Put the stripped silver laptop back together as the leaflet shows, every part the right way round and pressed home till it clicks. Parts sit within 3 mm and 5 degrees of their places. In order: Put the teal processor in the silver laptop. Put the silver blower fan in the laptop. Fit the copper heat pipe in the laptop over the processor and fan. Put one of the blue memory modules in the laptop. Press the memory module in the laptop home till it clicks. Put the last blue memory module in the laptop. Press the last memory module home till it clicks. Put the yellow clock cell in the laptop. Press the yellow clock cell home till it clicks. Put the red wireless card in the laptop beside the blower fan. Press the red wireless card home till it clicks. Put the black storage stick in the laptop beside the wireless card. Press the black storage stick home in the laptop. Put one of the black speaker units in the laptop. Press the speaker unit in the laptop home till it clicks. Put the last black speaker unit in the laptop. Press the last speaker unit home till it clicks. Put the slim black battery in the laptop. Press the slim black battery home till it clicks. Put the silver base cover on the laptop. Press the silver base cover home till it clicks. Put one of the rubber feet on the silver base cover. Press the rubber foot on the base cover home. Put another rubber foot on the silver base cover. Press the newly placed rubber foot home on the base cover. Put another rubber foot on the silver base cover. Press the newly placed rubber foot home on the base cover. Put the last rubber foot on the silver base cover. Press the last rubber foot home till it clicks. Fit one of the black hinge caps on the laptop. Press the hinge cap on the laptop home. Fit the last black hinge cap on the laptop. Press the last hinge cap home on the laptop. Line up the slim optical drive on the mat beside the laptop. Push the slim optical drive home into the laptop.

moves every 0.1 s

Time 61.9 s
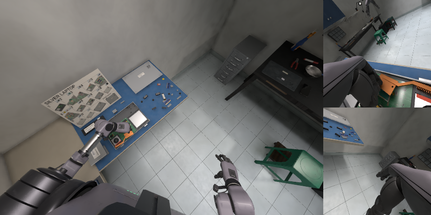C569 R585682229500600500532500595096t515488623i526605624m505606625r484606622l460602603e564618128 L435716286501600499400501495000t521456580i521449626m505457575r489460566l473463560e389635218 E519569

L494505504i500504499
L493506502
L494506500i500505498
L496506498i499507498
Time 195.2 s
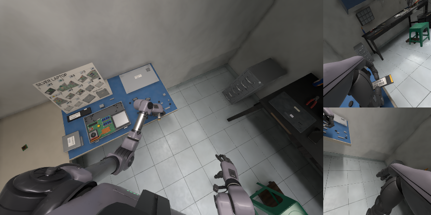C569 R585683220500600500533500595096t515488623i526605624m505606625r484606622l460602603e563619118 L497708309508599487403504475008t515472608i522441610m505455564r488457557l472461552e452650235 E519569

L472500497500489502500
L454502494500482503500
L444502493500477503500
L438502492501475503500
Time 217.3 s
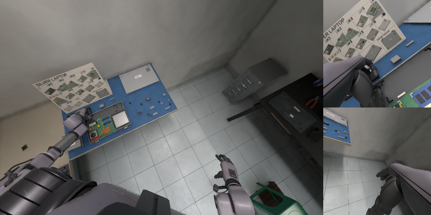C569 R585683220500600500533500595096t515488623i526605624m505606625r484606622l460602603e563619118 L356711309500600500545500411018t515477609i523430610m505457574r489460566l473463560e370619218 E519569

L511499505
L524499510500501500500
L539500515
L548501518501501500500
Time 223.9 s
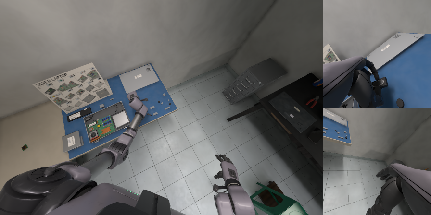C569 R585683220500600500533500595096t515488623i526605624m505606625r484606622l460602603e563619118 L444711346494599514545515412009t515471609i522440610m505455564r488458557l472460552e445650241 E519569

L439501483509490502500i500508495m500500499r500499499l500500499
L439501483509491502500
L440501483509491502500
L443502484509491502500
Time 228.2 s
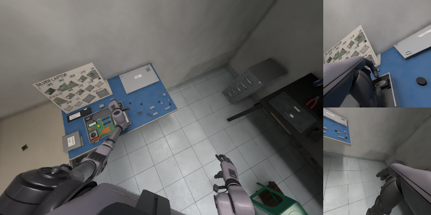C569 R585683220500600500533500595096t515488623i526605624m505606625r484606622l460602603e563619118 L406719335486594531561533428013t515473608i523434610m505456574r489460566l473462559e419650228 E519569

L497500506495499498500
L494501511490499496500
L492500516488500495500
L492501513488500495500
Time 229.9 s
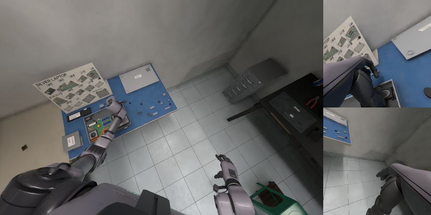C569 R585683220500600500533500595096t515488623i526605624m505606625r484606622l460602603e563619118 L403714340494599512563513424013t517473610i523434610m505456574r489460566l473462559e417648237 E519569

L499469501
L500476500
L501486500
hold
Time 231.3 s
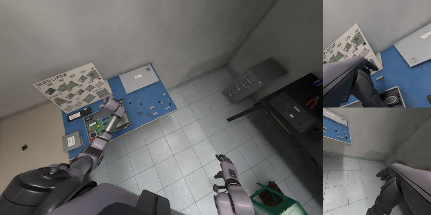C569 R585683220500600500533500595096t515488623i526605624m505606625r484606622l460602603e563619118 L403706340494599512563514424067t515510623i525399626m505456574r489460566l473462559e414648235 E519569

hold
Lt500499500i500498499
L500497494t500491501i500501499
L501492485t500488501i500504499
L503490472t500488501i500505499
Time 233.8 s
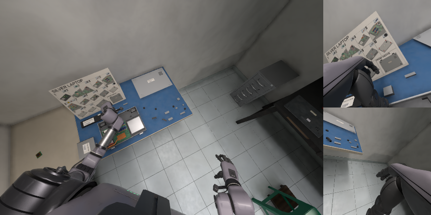C569 R586681225500600500532500595096t515488623i526605624m505606625r484606622l460602603e565617124 L406700324494599512564513424045t515495624i524413625m505457574r489460566l473462560e408645219 E519569

hold
hold
hold
hold
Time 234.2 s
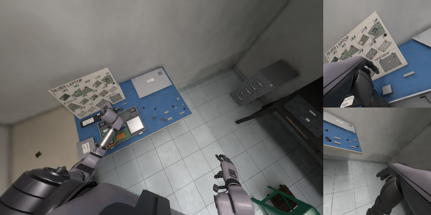C569 R586681225500600500532500595096t515488623i526605624m505606625r484606622l460602603e565617124 L405700324493599512564514424045t515495624i524413625m505457574r489460566l473462560e408645220 E519569

hold
L488501497499501500500
L476503492498501499500
L460504488498502499500
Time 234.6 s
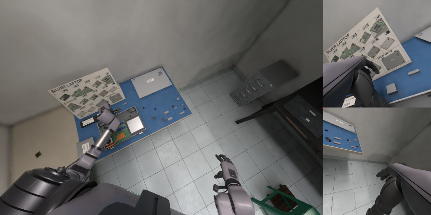C569 R586681226500600500532500595096t515488623i526605624m505606625r484606622l460602603e565617124 L399701322494599511563512423045t515495624i524413625m505457574r489460566l473462560e403643219 E519569

L451505485497503498500
L444506483496503498500
L442506482496503498500
L441507482496503498500
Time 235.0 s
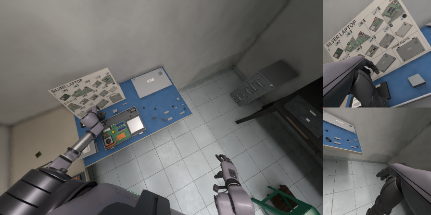C569 R586681226500600500532500595096t515488623i526605624m505606625r484606622l460602603e565617124 L379703316497600506560507420045t515495624i524413625m505457574r489460566l473462560e381628217 E519569

L442507482497503498500
L446509483497502499500
L454512485497502499500
L469518490
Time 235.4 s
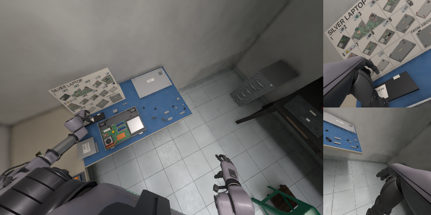C569 R586682225500600500532500595096t515488623i526605624m505606625r484606622l460602603e565617124 L355708308500600501557501418045t515495624i524413625m505457574r489460566l473462560e369615219 E519569

L484520496499501499500
L495515498
hold
L500500500500500501500
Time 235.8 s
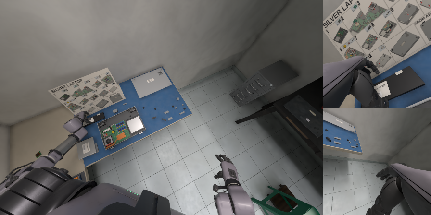C569 R586681226500600500532500595096t515488623i526605624m505606625r484606622l460602603e565617124 L353712308501600501557500418045t515495624i524413625m505457574r489460566l473462560e372618219 E519569

hold
hold
L500500500
hold
L500505500
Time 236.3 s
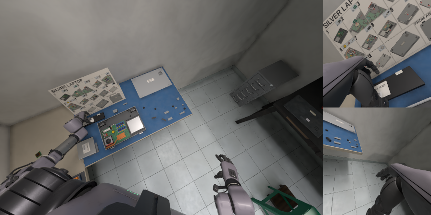C569 R586681226500600500532500595096t515488623i526605624m505606625r484606622l460602603e565617124 L353712308500600501557501418045t515495624i524413625m505457574r489460566l473462560e372619219 E519569

L500513499
L501518499501500501500
L501518499
L500515500
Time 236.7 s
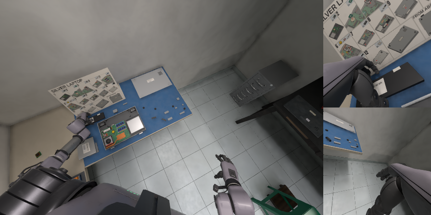C569 R586681225500600500532500595096t515488623i526605624m505606625r484606622l460602603e565617124 L353719307499600501556502417045t515495624i524413625m505457574r489460566l473462560e378625220 E519569

L500510501
L500505500
hold
hold
hold
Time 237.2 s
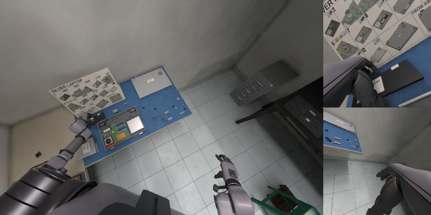C569 R586681226500600500532500595096t515488623i526605624m505606625r484606622l460602603e565617124 L353721307499600502556502417045t515495624i524413625m505457574r489460566l473462560e380627220 E519569

hold
Lt499500500
L500501499
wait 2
Lt500498500i500504500
Lt500496500i500506500
L500501499500500500500
Li499505500
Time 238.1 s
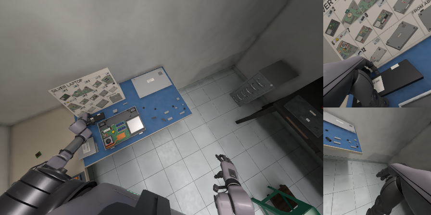C569 R586682226500600500532500595096t515488623i526605624m505606625r484606622l460602603e565617124 L353721307500600501557501418041t516493624i524417625m505457574r489460566l473462560e380627220 E519569

Lt499496500i500501500
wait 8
Lt500498500i500503500
Lt500488500i499513499m500500498r500500498l500500498
Lt501476498i498524496m500500497r500500497l500500497
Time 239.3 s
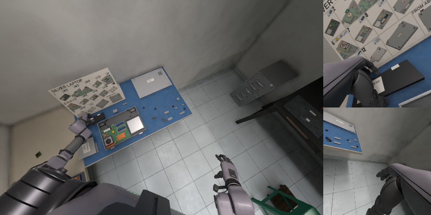C569 R586681226500600500532500595096t515488623i526605624m505606625r484606622l460602603e565617124 L353721307500600501557501418037t515491624i523422625m505456573r489460565l473462559e380627220 E519569

Lt502468495i498530493m500500497r500500497
Lt502468494i498526493m500500497r500500497l500500498
L499499500t503465493i498528492m500500497r500500497l500500498
L499497501m500500497r500500497l500500498
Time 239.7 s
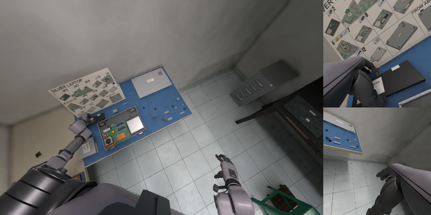C569 R586681225500600500532500595096t515488623i526605624m505606625r484606622l460602603e565617124 L353721307500600501557501418034t514489624i523423625m505456569r489460561l473462556e380627220 E519569

L499493501i497530491m500500497r500500497l500500498
L500487501t505467493m500500497r500499497l500500498
L500483501
L499481501m500500497r500499498l500499498
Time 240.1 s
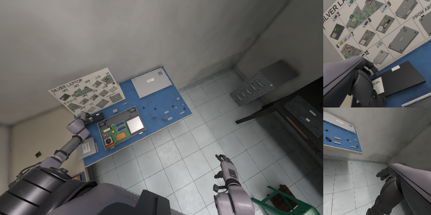C569 R586681225500600500532500595096t515488623i526605624m505606625r484606622l460602603e565617124 L353716307499600501557502418034t513489624i523423626m505456566r488459558l473462554e376623219 E519569

L500484501
L500491500
Lt506467493m500499499r500499499l500499499
hold
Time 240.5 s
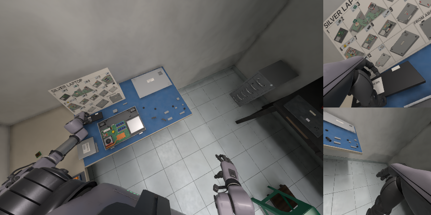C569 R586681225500600500532500595096t515488623i526605624m505606625r484606622l460602603e565617124 L353713307499600501557502418034t513489624i523423626m505456563r488458556l473461552e373619219 E519569

hold
L503488500500503500500
L509479500500507500500
L519480501501514501500
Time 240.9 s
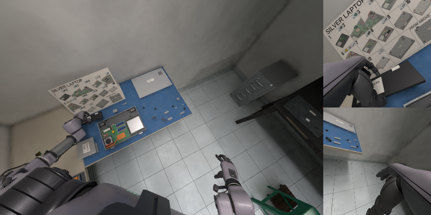C569 R586681226500600500532500595096t515488623i526605624m505606625r484606622l460602603e565617124 L355709307499600502553502415034t513489625i523423626m505455563r488458556l472461552e369614218 E519569

L531488502501521501500t507467493r500499500l500499499
L541495501501528502500
L545498502501533502500
L543499501501534502500
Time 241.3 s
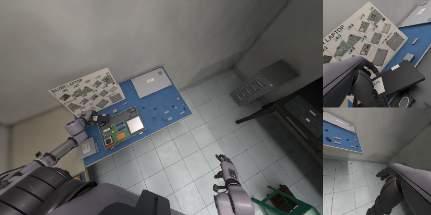C569 R586681225500600500532500595096t515488623i526605624m505606625r484606622l460602603e565617124 L372706308497600504513504401035t515489625i523423626m505455563r488457556l472460551e368612216 E519569

L540499502501534502500
L534499502501534503500
L529499502501533503500
L524499501500532503500
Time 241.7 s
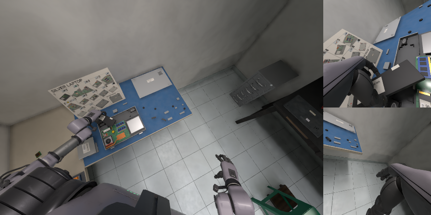C569 R586681225500600500532500595096t515488623i526605624m505606625r484606622l460602603e565617124 L385706308495600507466505406035t516489625i523423626m505455563r488457556l472460551e369614216 E519569

L522499501499532503500
L520499502499533503500
L519499502499533503500
L517499501499533503500
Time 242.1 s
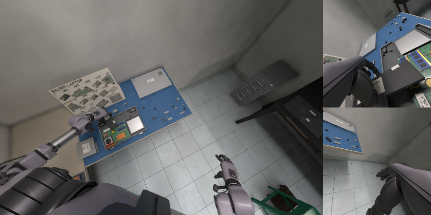C569 R586681226500600500532500595096t515488623i526605624m505606625r484606622l460602603e565617124 L393706309493599509428502431035t516489625i523423626m505455563r488457556l472460551e366610224 E519569

L516499500498534503500
L515498501498534503500
L514498502498534503500
L512499501498534504500
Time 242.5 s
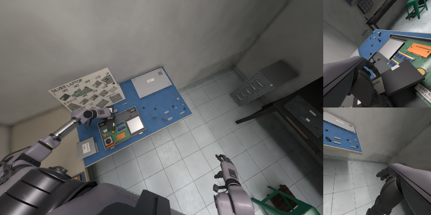C569 R586681225500600500532500595096t515488623i526605624m505606625r484606622l460602603e565617124 L399706309493599511404497472035t516489625i523423626m505455563r488457556l472460551e368613231 E519569

L512499500497534504500
L511499501497533504500
L511500501498533504500
L511500501498534505500
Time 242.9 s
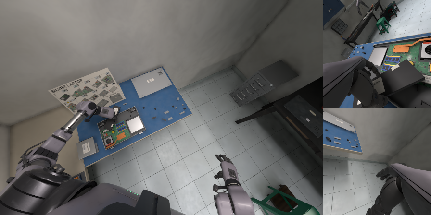C569 R586681226500600500532500595096t515488623i526605624m505606625r484606622l460602603e565617124 L404706309493599513402491520035t516489625i523423626m505455563r488457556l472460551e376622238 E519569

L511501501497533506500
L510501501497532506500
L509502501498529505500
L508503500498525504500
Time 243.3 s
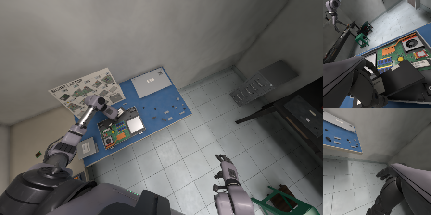C569 R586681225500600500532500595096t515488623i526605624m505606625r484606622l460602603e565617124 L408707310493599514421485560035t516489625i523423626m505455563r488457556l472460551e388632244 E519569

L507504500498521504500
L506507500498517504500
L505511500498514503500
L503509500499508502500
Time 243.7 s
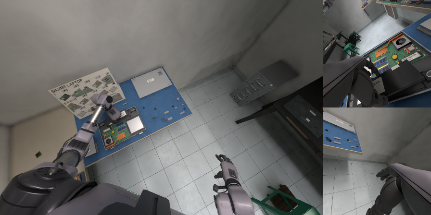C569 R586681225500600500532500595096t515488623i526605624m505606625r484606622l460602603e565617124 L410710310492599514437484576035t516489625i523423626m505455563r488457556l472460551e399637248 E519569

L501504500
hold
Lt503467493
hold
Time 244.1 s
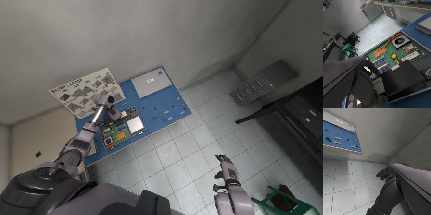C569 R586681225500600500532500595096t515488623i526605624m505606625r484606622l460602603e565617124 L411711310491599514439484577035t515489625i523423626m505455563r488457556l472460551e401638248 E519569

hold
hold
L500499501
hold
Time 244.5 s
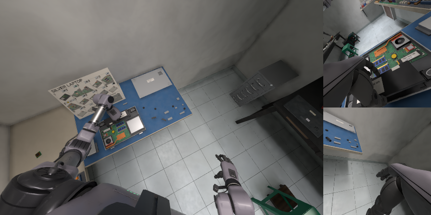C569 R586681225500600500532500595096t515488623i526605624m505606625r484606622l460602603e565617124 L411711310491599514439484577034t514489625i523423626m505455563r488457556l472460551e401638248 E519569

hold
Lt506467493
hold
L499502501500501500500
L499509501500502500500
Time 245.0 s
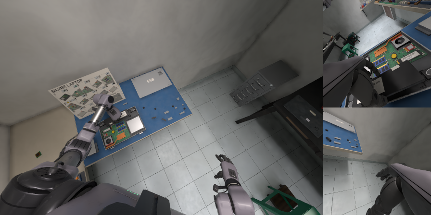C569 R586681225500600500532500595096t515488623i526605624m505606625r484606622l460602603e565617124 L410711310491599514439484577035t515489625i523423626m505455563r488457556l472460551e401638248 E519569

L499514501500502500500
L500513500
L500509501
L500505500
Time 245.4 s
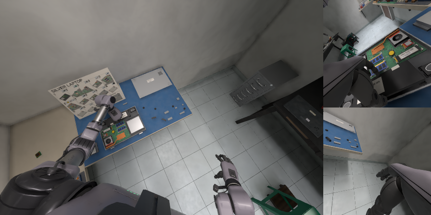C569 R586681225500600500532500595096t515488623i526605624m505606625r484606622l460602603e565617124 L410716310492599514440484579035t515489625i523423626m505455563r488457556l472460551e405640250 E519569

L500502499
L500500498
L501500497
hold
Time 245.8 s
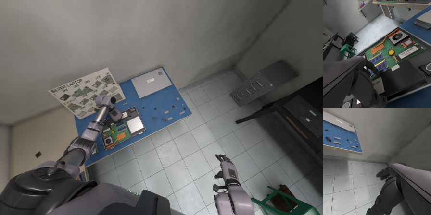C569 R586681226500600500532500595096t515488623i526605624m505606625r484606622l460602603e565617124 L411717310492599514440484579035t515489625i523423626m505455563r488457556l472460551e405640250 E519569

L500500498
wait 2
L500501498t504479497i498519496
Lt501496500i500503500
Lt500501500i500499500
hold
Lt500499500i500498500
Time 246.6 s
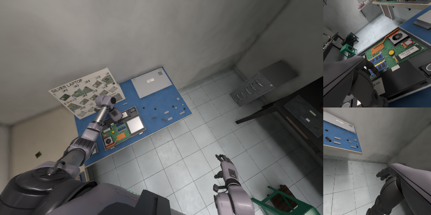C569 R586682226500600500532500595096t515488623i526605624m505606625r484606622l460602603e565617124 L411717310492599514440484579038t514493625i523424625m505455563r488457556l472460551e405640249 E519569

L500500499t500499500i500497500
Lt500501500i500494500
hold
L500500498498500499500i501494500
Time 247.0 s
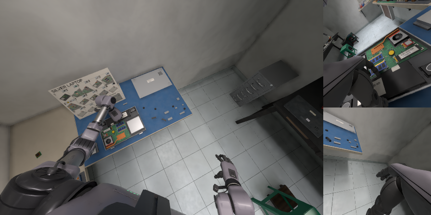C569 R586682226500600500532500595096t515488623i526605624m505606625r484606622l460602603e565617124 L411717310492599514440484579040t514494625i523423625m505455563r488457556l472460551e405640250 E519569

L500500498495500498500t501499500i501493500
L501499498493500497500
L503498497494500496500i501495501m500501511r501503510l501503509
L503498496495500497500t500496500i500498501
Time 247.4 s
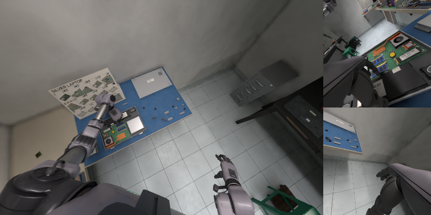C569 R586682226500600500532500595096t515488623i526605624m505606625r484606622l460602603e565617124 L411716309495600507440492579041t515494625i523420625m505456566r488458558l473461553e406639253 E519569

L503499494496500498500t500497500i500503500
L503498495t501491500i500509499m500500501r500500501l500499500
L501493497499500499500t501491500i500509499m500500497r500500497l500500498
L500490499t500497500i500495500m500500501r500500501l500500501
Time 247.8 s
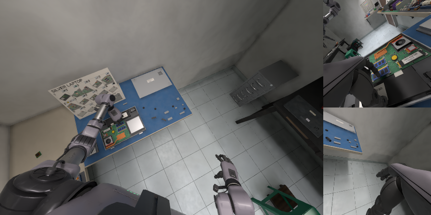C569 R586681226500600500532500595096t515488623i526605624m505606625r484606622l460602603e565617124 L412715307497600503440496580033t515489625i523425625m505457573r489460565l473462558e405639253 E519569

hold
L500498500r500500502
hold
hold
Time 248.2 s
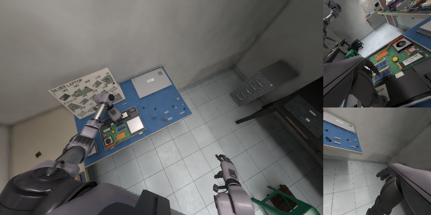C569 R586681225500600500532500595096t515488623i526605624m505606625r484606622l460602603e565617124 L412713307498600503440496580036t515489625i524419625m505457574r489460566l473462560e404638253 E519569

L496500508501500501500
L493501516502500501500
L491501521503500502500
L491501520504500502500
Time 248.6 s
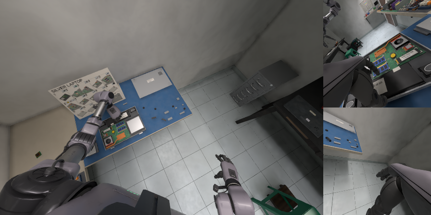C569 R586681226500600500532500595096t515488623i526605624m505606625r484606622l460602603e565617124 L409713313496600505440494580036t515489625i524418625m505457574r489460566l473462560e406637257 E519569

L492502517504500502500
L493503514
L496505509502501501500
L499506504
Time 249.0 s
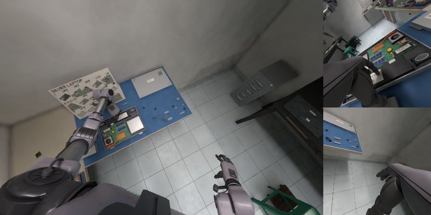C569 R586681226500600500532500595096t515488623i526605624m505606625r484606622l460602603e565617124 L406714318495600509440490579036t515489625i524418625m505457574r489460566l473462560e409636263 E519569

L500507500
L500508499
hold
Li500501501
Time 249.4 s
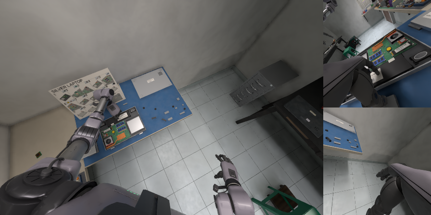C569 R586682226500600500532500595096t515488623i526605624m505606625r484606622l460602603e565618124 L406715319495600508441490580037t515489625i524417625m505457574r489460566l473462560e410636264 E519569

hold
hold
Li500501501
R501496499e500496500 L501504498e501498498
R501489499e500490500 L501497498e501492498
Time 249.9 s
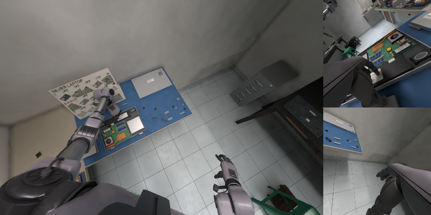C569 R586682226500600500532500595096t515488623i526605624m505606625r484606622l460602603e565617124 L406716319495600508441491580037t515489624i524418626m505457574r489460566l473462560e410635264 E519569

R501482499e500482500 L501488499i500501501e500484497
R500477500e502477499 L500478500e498479496
R499472500e505473499 L499472501i500500499e495477496
R500473500e505474499 L499473500i500499499e496478497
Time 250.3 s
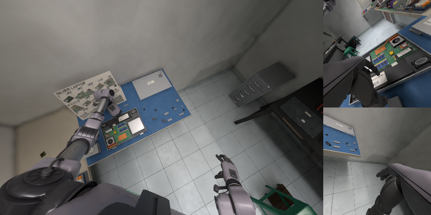C568 R584679230500600500531500595096t515488623i526605624m505606625r484606622l460602603e566615127 L404714321494599509440489579036t515489624i524419626m505457574r489460566l473462560e408634265 E519569

R500476500e502477500 L500476499e498478499
R500479501e499479500 L500479500e500478500
R500479500e499479500 L500479500e501478501
R500478500e500478500 L500478500e500478500
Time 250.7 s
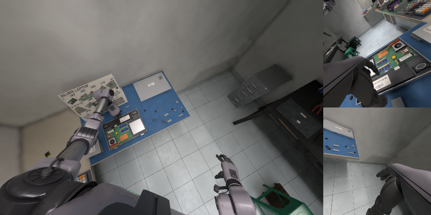C569 R586679220500600500533500595096t515488623i526605624m505606625r484606622l460602603e566616118 L408714315494599510441489580037t515489624i524418625m505457574r489460566l473462560e410636259 E519569

R500479500e499479500 L500479500e500478501
R500478500e500478500 L500478500e500478501
R500479500e499479500 L501479500e501478501
R500479500e498478500 L500479500e501477501
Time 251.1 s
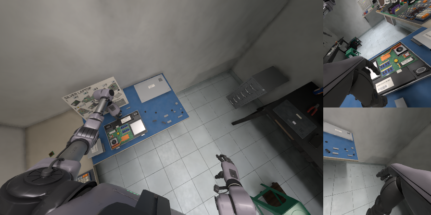C568 R581679226500600500532500595096t515488623i526605624m505606625r484606622l460602603e562616124 L402714320494599509441489580037t515489624i524418625m505457574r489460566l473462560e405636264 E519569

R500483500e494482501 L500483500e503477503
R500490500e494488502 L500489500e504483503
R500496500
hold
